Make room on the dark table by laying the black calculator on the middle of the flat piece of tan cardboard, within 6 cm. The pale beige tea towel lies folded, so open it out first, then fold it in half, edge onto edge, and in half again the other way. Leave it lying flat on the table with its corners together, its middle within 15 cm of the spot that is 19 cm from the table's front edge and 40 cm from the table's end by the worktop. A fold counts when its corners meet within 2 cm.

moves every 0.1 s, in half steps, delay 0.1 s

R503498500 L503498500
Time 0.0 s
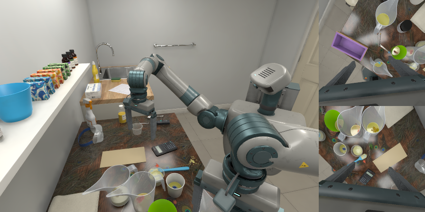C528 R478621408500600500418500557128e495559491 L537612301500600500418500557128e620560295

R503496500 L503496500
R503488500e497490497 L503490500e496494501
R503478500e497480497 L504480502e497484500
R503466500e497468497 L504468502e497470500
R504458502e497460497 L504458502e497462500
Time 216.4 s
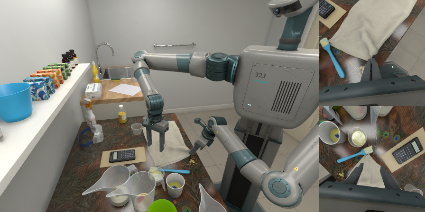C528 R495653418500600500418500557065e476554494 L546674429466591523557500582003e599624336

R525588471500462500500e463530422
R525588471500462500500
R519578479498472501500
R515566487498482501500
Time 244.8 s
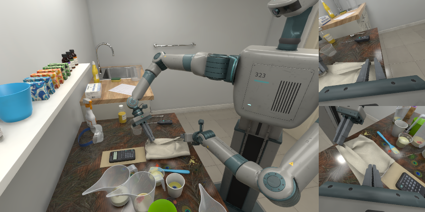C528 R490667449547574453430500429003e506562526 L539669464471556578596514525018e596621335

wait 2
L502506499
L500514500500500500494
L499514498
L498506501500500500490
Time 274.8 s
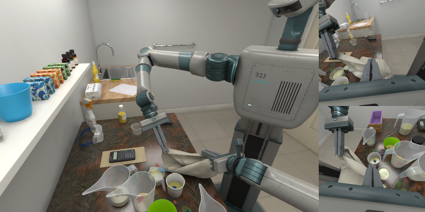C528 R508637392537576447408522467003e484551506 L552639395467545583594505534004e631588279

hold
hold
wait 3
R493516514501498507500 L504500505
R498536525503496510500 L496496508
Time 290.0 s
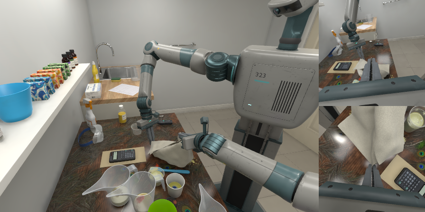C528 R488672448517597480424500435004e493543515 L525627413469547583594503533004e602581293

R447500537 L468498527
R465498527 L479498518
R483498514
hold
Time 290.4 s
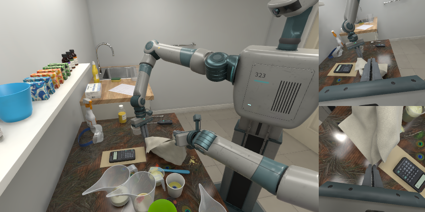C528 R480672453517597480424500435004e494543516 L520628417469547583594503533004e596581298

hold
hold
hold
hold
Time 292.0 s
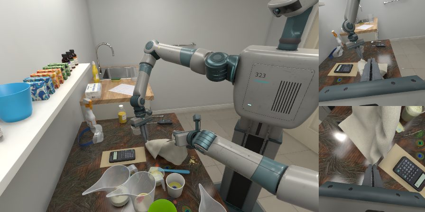C528 R479672453516597480424500435004e494542516 L520627417469547583594503533004e596581298

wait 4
L494520518
L486542536497498500500
L479560552496498501500
L476562552496496501500e457514555
L477564551496496501500e460516555
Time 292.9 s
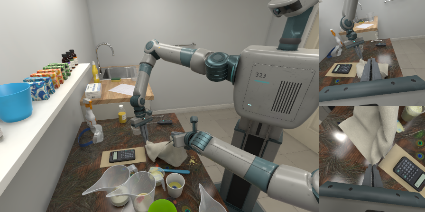C528 R480672453516597480424500435004e494542516 L518632420469547583594503533004e593584303

L481562545494496500500e464518554
L482562541496496501500e473526552
L483562538496496501500e479534552
L486564536e484538550
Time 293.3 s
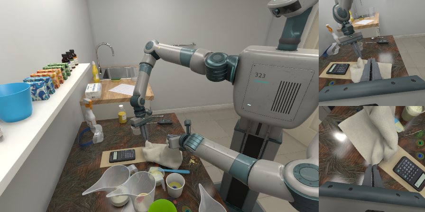C528 R479672454516597480424500435004e494543516 L513644430467549581594504535004e587588312

L487564532496496501500e489542549
L489562527e495544546
L490562529e497546547
L490562529498498501500
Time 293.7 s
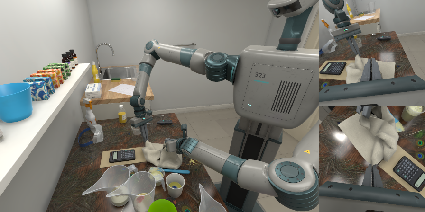C528 R479672454516597480424500435004e494542516 L510656436466551579593505537004e586595320

L491560526498498501511
L494540518
L498520510498498501500
hold
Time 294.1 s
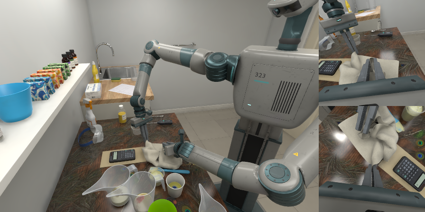C528 R479672454516597480424500435004e494543516 L509665440465551579593506537015e586604328

hold
hold
hold
hold
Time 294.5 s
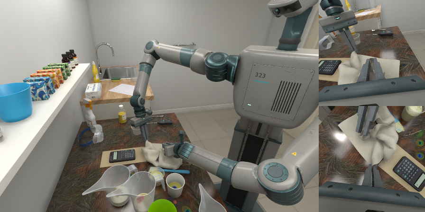C528 R479672453516597480424500435004e494543516 L508667441465551578592506538015e586604328

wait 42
L503498500500500500515
hold
hold
hold
hold
hold
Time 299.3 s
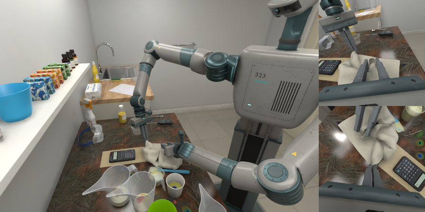C528 R479672453516597480424500435004e494543516 L508667441465551578592506538030e586604328

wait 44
L506490498500500500505
L517460486e504480473
Re501506502 L534428472499500498512e507460447
L559416474495502497500e506442435
L582426489491504492520e502442443
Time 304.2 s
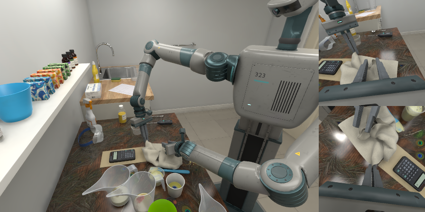C528 R479672454517597480424500435004e494543516 L510662438465552578592506538030e586601324

L604446509488504486500
L610460519488502479500
L585476517501484460500
L546488511514462442503
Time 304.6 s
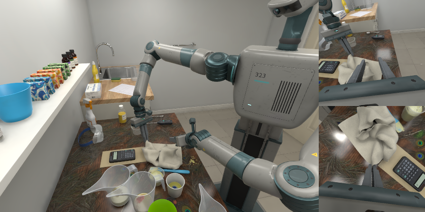C528 R479672453516597480424500435004e494543517 L523652437469557576593503536050e588594315

L517496504525444427500
L504498502528438424500
L504498502529436423500
L504500502529436423503
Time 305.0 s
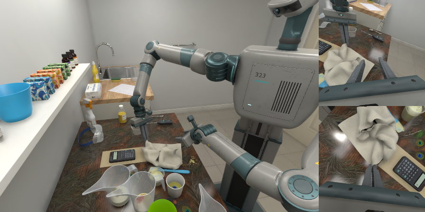C528 R479672453516597480424500435004e494543517 L531650439472562574578470555053e593603316

L504500502529436423500
L503500500528436424500
L503498500528436424500e526550528
L503498500528436424503
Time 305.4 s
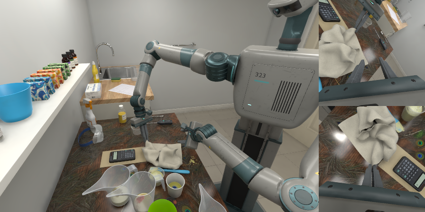C528 R479672453516597480424500435004e494543517 L531650439473562574523430567056e599614320

L503498500528436424500
L503500500528436424500
L503500500529436423500
L503500500529436423504
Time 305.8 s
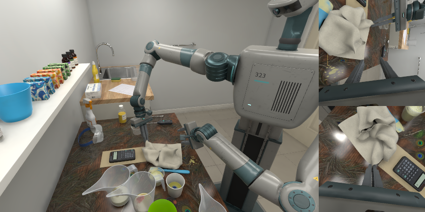C528 R479672453516597480424500435004e494543517 L531650439473562574464423552059e604623325

L501498502528436424500
L501498502528436424500e522538542
L501498502528436424500
L503498500528436424503
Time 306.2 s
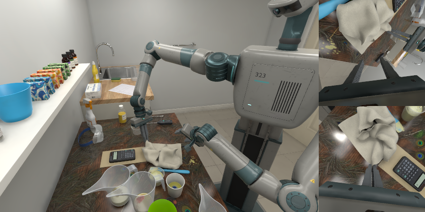C528 R479672454516597480424500435004e494543517 L531650439473562574422441521063e609631333

L503498500528436424500
L505502503526438428500e520532549
L507522512513456447500e506514532
L511546522497476471500e488496513
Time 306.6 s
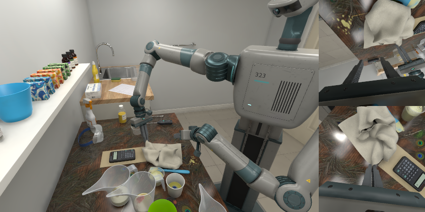C528 R479672453516597480424500435004e494543517 L531650439473562574404488475066e613637341

L515564530484494487500e474484503
L516564531482500494500e466476494
L512544521486500496500e471478493
L511522509493500498500
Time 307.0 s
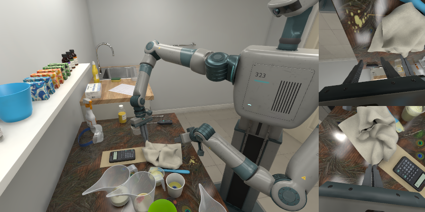C528 R479672453516597480424500435004e494543517 L533659443475569568406500465066e611636342

hold
hold
hold
L493522516508504504490e501502504
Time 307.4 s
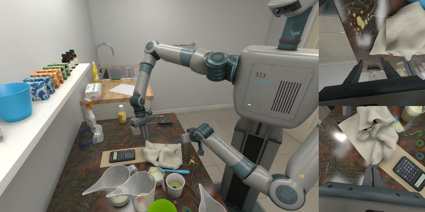C528 R479672453516597480424500435004e494543517 L534662444475571566406500465066e609634341

L486544530516508507500e505506509
L486556533516508507500e498500504
L491548523511504504500e487490498
L496538514e482486494
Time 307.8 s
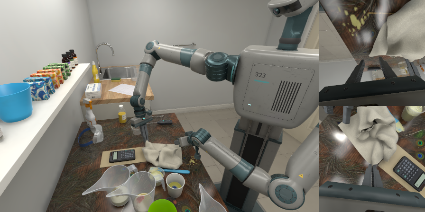C528 R479672454516597480424500435004e494543517 L532669448476566572405500469056e609635342

L499532508e485488494
L502520506
L503508503500500500491
L500500500
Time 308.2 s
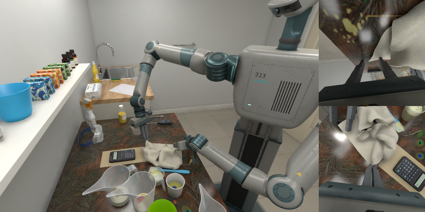C528 R479672453516597480424500435004e494543517 L531675450476564573405500469056e607633341

L495500497500500500490
L490500495e486488499
L489500496500500500490e481482495
L489500496e481482495
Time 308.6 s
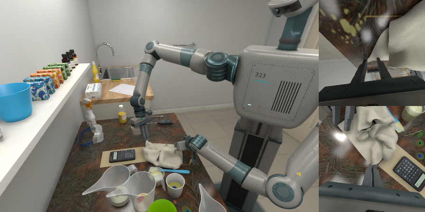C528 R480672454516597480424500435004e494543517 L530675450476564573405500469037e606632341

L490500495500500500492e483488499
L492500496e483488499
L490500495497500500490e482484497
L489500496e483484499
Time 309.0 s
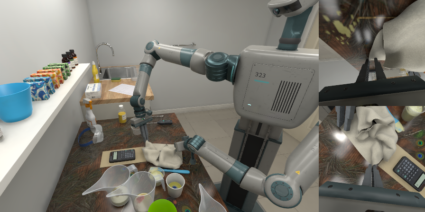C528 R479672453516597480424500435004e494543517 L528675449476564573405500469019e604630339

L489500496498500501495e484488500
L490500498e486486499
L490500495e483484496
Le485486497
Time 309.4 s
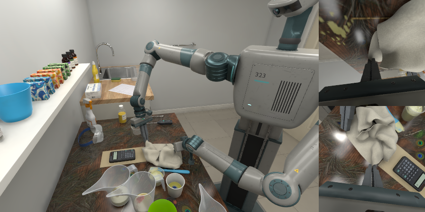C528 R479672454516597480424500435004e494543517 L526675449476564573405500469003e601628339

hold
L500500500
hold
hold
R503498500
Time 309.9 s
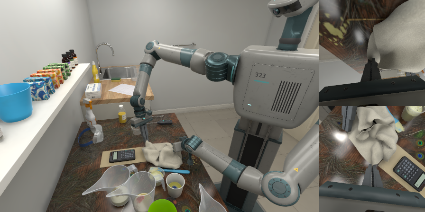C528 R479672453516597480424500435004e494543517 L524675448476564573405500469003e600626338

hold
R503496500 L503496500
R503484500499500498500 L506482498500500503500
R504470502500502497500 L508462494500500506500
R506458500499504496500 L508446491499500508500
R508450501499506496500 L508438488499502508500
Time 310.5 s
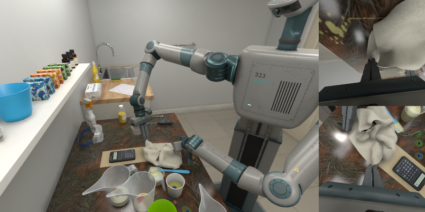C528 R479670454517597480424500436004e495542518 L525673447475564573405498469003e600626337

R507442502500508494500 L508432485501504510500e490474469
R508434504500512494500 L508426485499508511500
R507426502502514493500 L509420482498510513500
R510420502502514493500 L507418481498510513500
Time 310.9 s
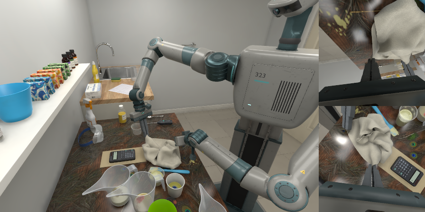C528 R480661454519596480421503439004e500539522 L526661445473563573405493471003e599622331

R510418502502514493500 L509416479498510513500
R511422504502514493500e536482524 L507420481499510511500
R510444502500510494500 L508442488
R506470500 L503470495
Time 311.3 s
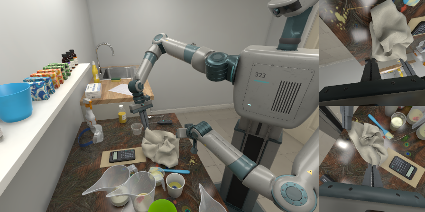C528 R481648454521596479416507446003e507534526 L527647441472562574404485477003e597616325

hold
hold
hold
hold
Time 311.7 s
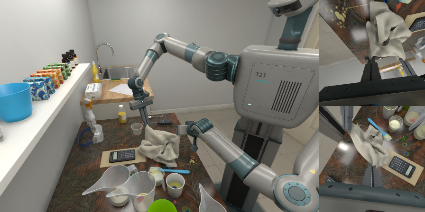C528 R482644454522595479415508448003e509534527 L527644441473562574404484478003e596614324

hold
hold
L503498500498500501500
hold
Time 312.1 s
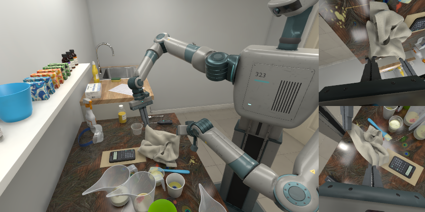C528 R482644454522595479415508448003e508534527 L527644441473562574404484478003e596614324

hold
hold
R515464508503514495500 L506462492496510511500e483470483
R528428518507528486500 L511428483490520522500e473444468
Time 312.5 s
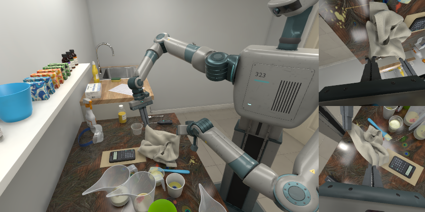C528 R482644454522595479415508448003e508534527 L527644441473562574404484478003e596614324

R539400525510538481500 L513398476486526530500e465420459
R543394526512540480500 L515396474485528531500
R542394525512540480500 L513396476485528531500
R542396525510540478500 L513398476486530530500
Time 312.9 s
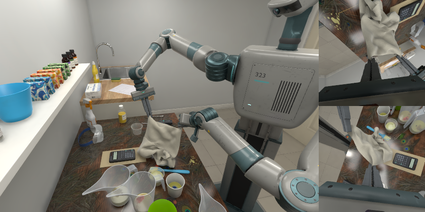C528 R488628458527594479407519469003e517528531 L528628436473563573406466494003e592603317

R546400524510540478500 L515400477486528530500
R553402523509540479500 L515402477486528530500
R562406524511538483500 L517406480485526529500e478412477
R567408524513534484500 L519410482482524525500
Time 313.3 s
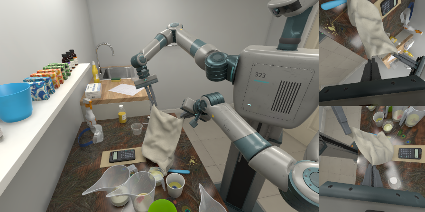C528 R495611462532592477405532493003e527519534 L530611432473565572414450513003e588589312

R573414522513532484500 L521414485481524524500
R578418521513532484500 L521418485480522522500
R582420520513532484500e584448500 L521418485482522523500
R582420520514532486500e583480508 L521420485482522523500
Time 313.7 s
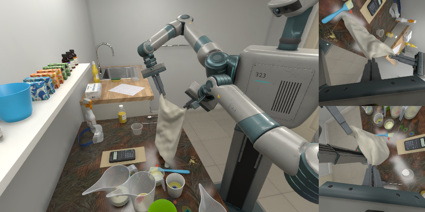C528 R507596466536591478409539515003e541508535 L533596429474569568425441531003e584573308

R582420520514530486500e584508518 L521420485482522523500
R581422518514530486500e573562537 L522422486480522522500
R581422521513530484500e557612549 L521422488481522521500
R578426521513530484500e540634550 L519424489481520521500
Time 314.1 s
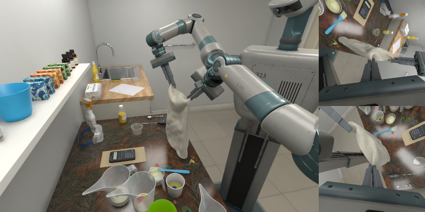C528 R520584469538590479416543533003e557507538 L536584427473572564437436545003e583558307

R557446518509520489500e517604533 L514446491487516516500
R532472510505510493500e502556514 L509470495
R511490501502502496500e490520503
hold
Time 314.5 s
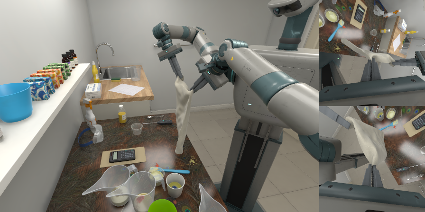C528 R530574472540589478424546547003e564525545 L539574425471575560449435556003e583548307

hold
hold
hold
R505498503
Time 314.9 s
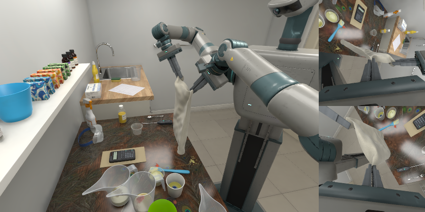C528 R530574472542588479425547547003e563526545 L538574425472574561449435556003e583548307

L506498500
hold
hold
hold
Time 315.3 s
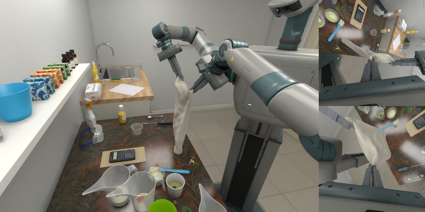C528 R530574472542588478425547547003e563526545 L539574425472574561449435556003e583548307

hold
hold
hold
hold
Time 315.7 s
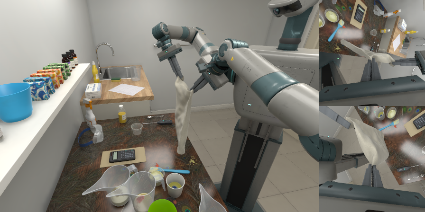C528 R530574472542588478425547547003e563526545 L539574425472574561449435556003e583548307

hold
hold
hold
hold
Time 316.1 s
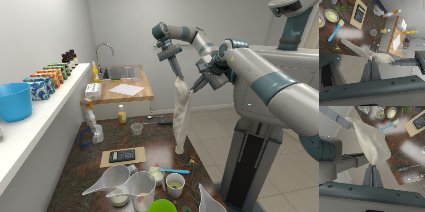C528 R530574472542588478425547547003e563526545 L539574425472574561449435556003e583548307

hold
hold
hold
hold
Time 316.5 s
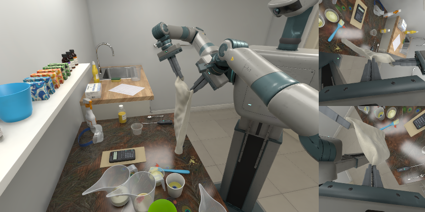C528 R530574472542588478425547547003e563526545 L539574425472574561449435556003e583548307

hold
hold
hold
hold
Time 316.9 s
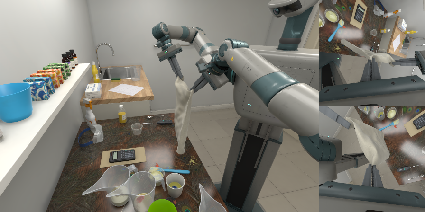C528 R530574472542588478425547547003e563526545 L539574425472574561449435556003e583548307

hold
hold
hold
hold
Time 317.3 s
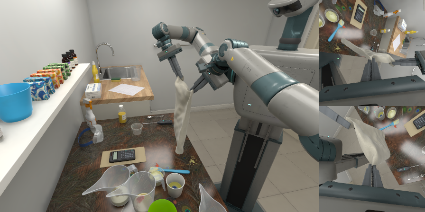C528 R530574472542588478425547547003e563526545 L539574425472574561449435556003e583548307

hold
hold
hold
hold
hold
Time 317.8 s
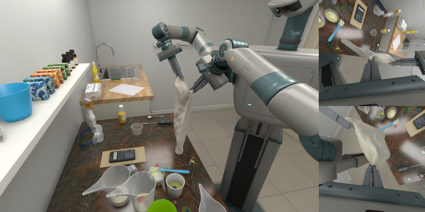C528 R530574472542588478425547547003e563526545 L539574425472574561449435556003e583548307

hold
hold
R514520507499500498500e501538507 L525510505504502499500
R522540513498500494500e503578516 L549520511510504499500
